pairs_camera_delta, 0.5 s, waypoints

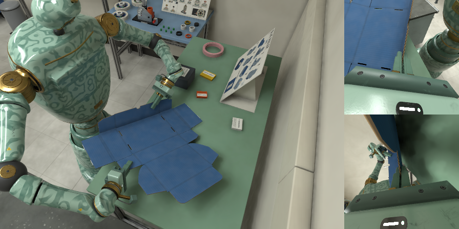R -173 204 918, 31 -50 81, -4 84 53, 2. L -98 -43 1137, -54 84 6, -60 -44 67, 3. Base. Camera 1726, -1 -62 -78

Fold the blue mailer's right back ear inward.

R: position x=-6 y=+6 z=+9 rotation rx=-10.6 ry=+7.0 rz=-9.5 grip=-2 | L: position x=-3 y=+5 z=+4 rotation rx=+1.5 ry=+2.0 rz=-1.6 grip=-3 | base forward=+0 left=+0 turn_left=+0.0
